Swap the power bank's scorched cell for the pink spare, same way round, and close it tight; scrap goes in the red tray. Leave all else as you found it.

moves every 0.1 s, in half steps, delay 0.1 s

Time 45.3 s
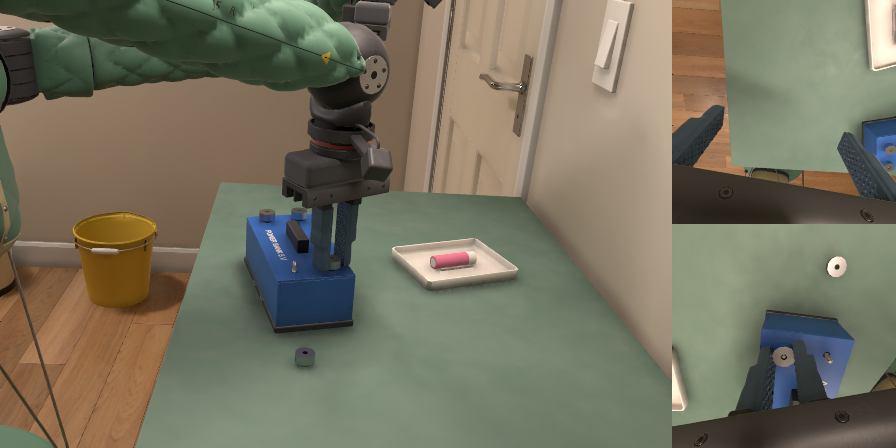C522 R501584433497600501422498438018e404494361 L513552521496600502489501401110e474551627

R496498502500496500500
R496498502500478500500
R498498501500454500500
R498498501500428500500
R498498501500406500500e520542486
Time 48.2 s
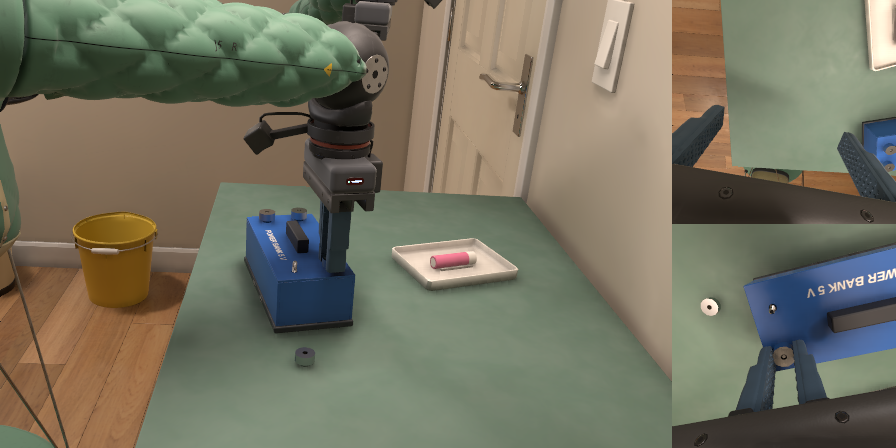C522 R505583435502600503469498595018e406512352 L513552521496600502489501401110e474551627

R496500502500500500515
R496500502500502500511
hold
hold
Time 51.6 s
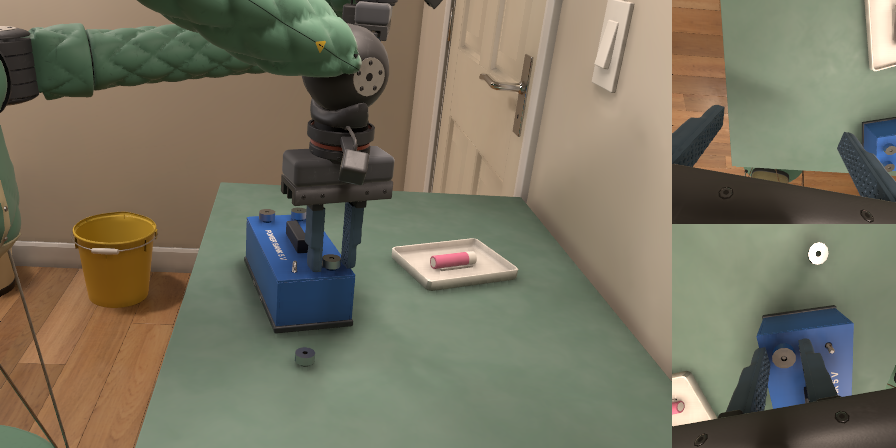C522 R502584434498600502402498480029e402475377 L513552521496600502489501401110e474551627

R496496502500608500500e517510503
R496496502500588500500e519520493
R498498501500564500500e520532481
R498498501500538500500e519530484
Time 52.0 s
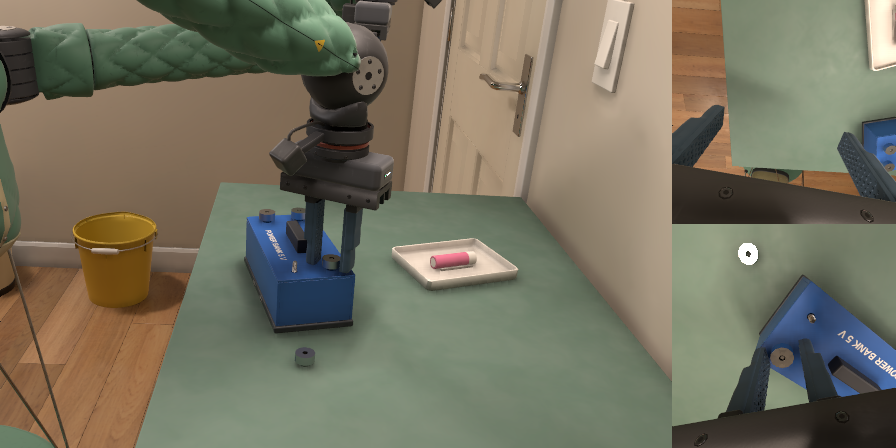C522 R503584435499600503410498544029e402475376 L513552522496600501489501401110e474551627

hold
hold
R498496501499500498480
hold
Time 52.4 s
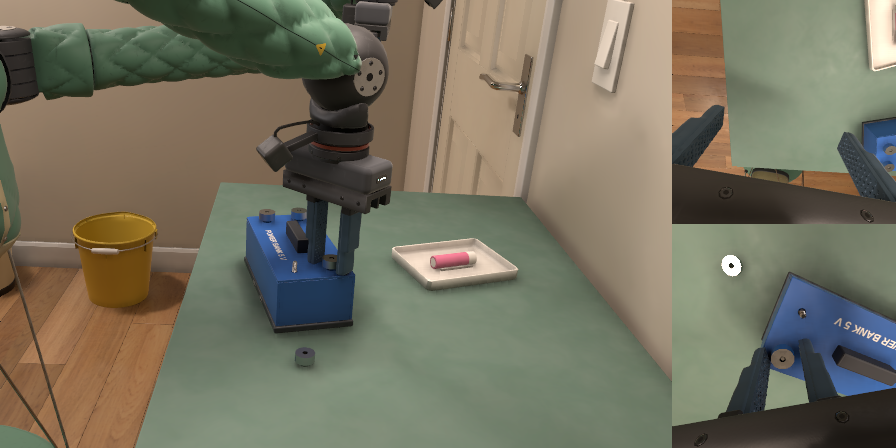C522 R503584435500600503419498559029e402478373 L513552521496600502489501401110e474551627

hold
hold
hold
hold
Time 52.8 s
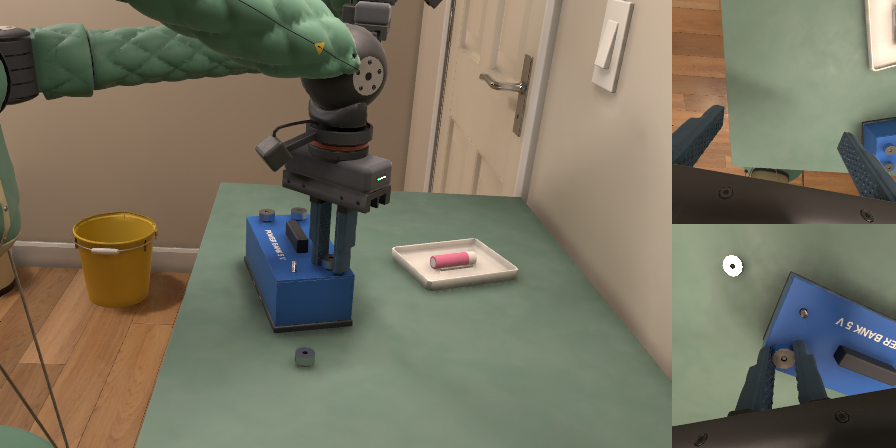C522 R503584435500600503419499559019e402478373 L513552521496600502489501401110e474551627

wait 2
R497498504500476500500e521536483
R497498504500450500500e521548471
R496498502501424502500e522552469
R497496504501404502500e523552470
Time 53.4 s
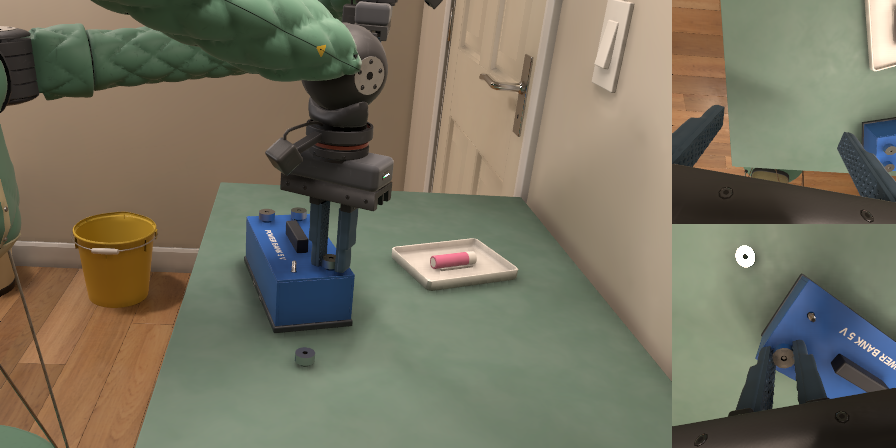C522 R503584435500600503407499537018e402482370 L513552521496600502489501401110e474551627

R499496503500394500500e521554471
R499498503500394500500e521552476
R499496503500392500500
R497496504502392499500
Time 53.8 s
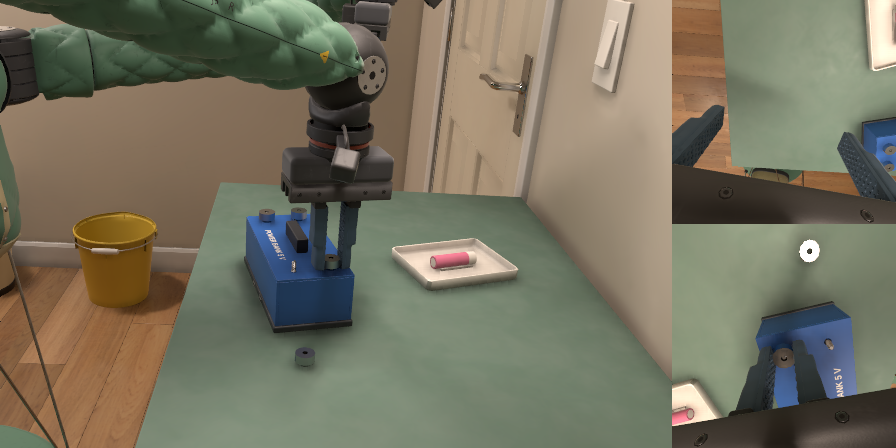C522 R501584434497600501412498452018e404493362 L513552521496600502489501401110e474551627

R497496504500392500500
R497496504500394500500e521544485
R497496504501392502500e521548485
R497496504501394502500e521542487
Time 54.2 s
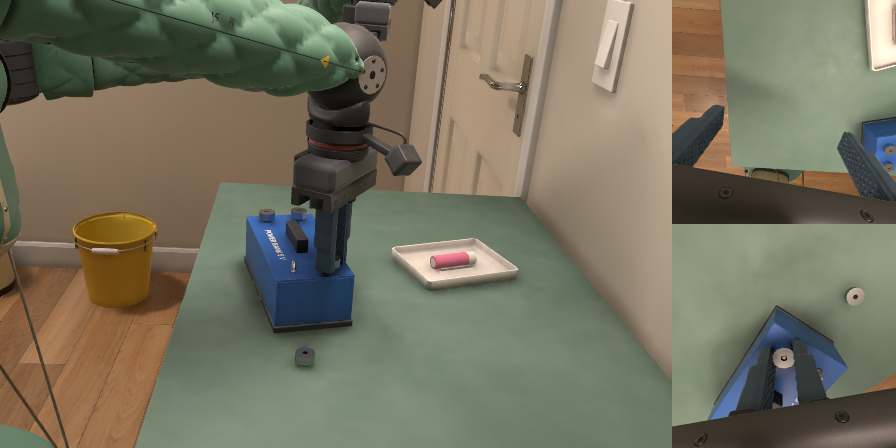C522 R501584432497600499465498406018e404499358 L513552521496600502489501401110e474551627

R497496504500392500500e520538490
R498496501500394500500e519534493
R498496501500392500500e517534494
R498496501500392500500e517534494
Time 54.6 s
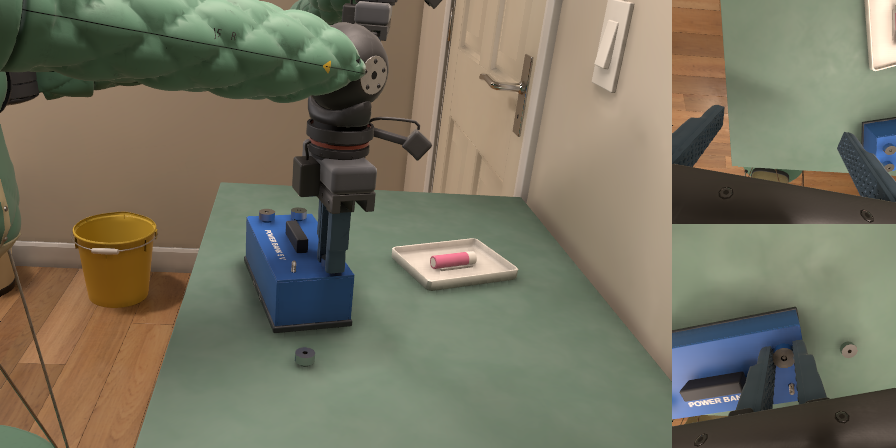C522 R502584431498600497543498410018e405506354 L513552521496600502489501401110e474551627

R498496501500392500500e518532495
R499496503500392500500e519530497
R497496504500394500500e517530498
R497496504500392500500e517528498
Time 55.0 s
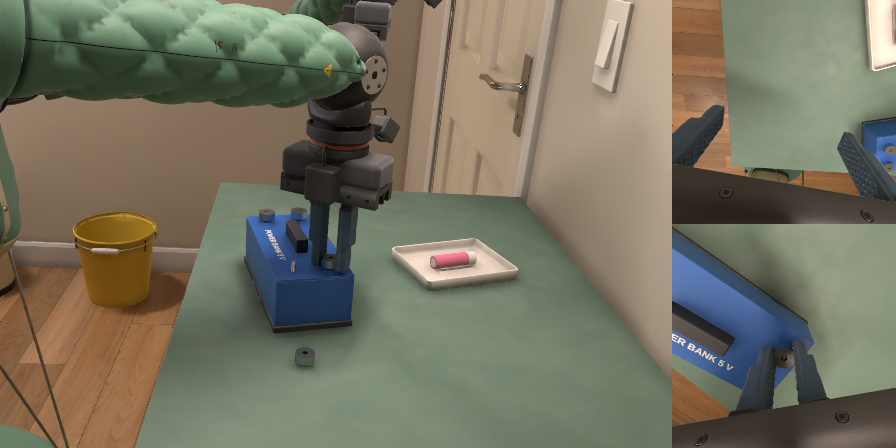C522 R504584431501600497595498469018e406512352 L513552521496600502489501401110e474551627

R497496504500392500500e517528498
R497496504500390500500e517528498
R499496503500390500500e518528500
R499496503500392500500e516526501
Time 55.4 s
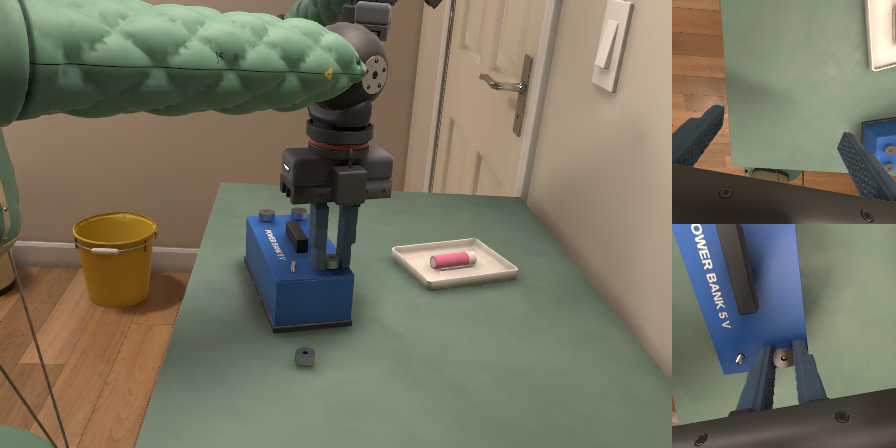C522 R505584432503600498588498547018e407517350 L513552521496600502489501401110e474551627

R499496503500394500500e513512504
R499496503500398500500
R499496503500400500500e513500507
R499494503500400500500e510488511
